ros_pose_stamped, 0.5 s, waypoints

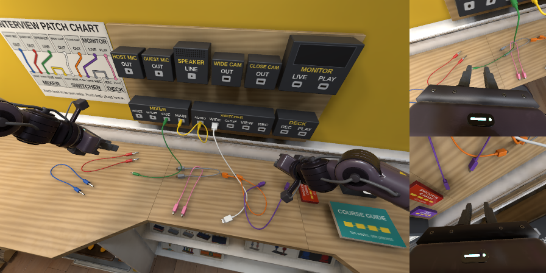R 506 -296 136, 66 -2 -75, 43 83 35, 28. L 550 293 227, 47 -32 -82, -57 -82 0, 28. Base. Head -2 44. Camera 137 -3 658, 72 -3 -70, -4 -100 0
right_pose: {position: {x: 0.5062, y: -0.2959, z: 0.1361}, orientation: {x: 0.275, y: 0.894, z: 0.093, w: 0.341}}
right_gripper: {position: 0.0277}
left_pose: {position: {x: 0.5497, y: 0.2931, z: 0.2268}, orientation: {x: 0.911, y: -0.284, z: 0.286, w: 0.089}}
left_gripper: {position: 0.0281}
base: {forward: 0.0000, left: 0.0000, turn_left: 0.000}
head: {pan: -0.042, tilt: 0.768}

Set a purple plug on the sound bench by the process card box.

right_pose: {position: {x: 0.4917, y: -0.3482, z: 0.0579}, orientation: {x: 0.248, y: 0.908, z: -0.090, w: 0.326}}
left_pose: {position: {x: 0.5498, y: 0.2932, z: 0.2267}, orientation: {x: 0.911, y: -0.284, z: 0.286, w: 0.090}}
base: {forward: 0.0001, left: 0.0000, turn_left: 0.000}
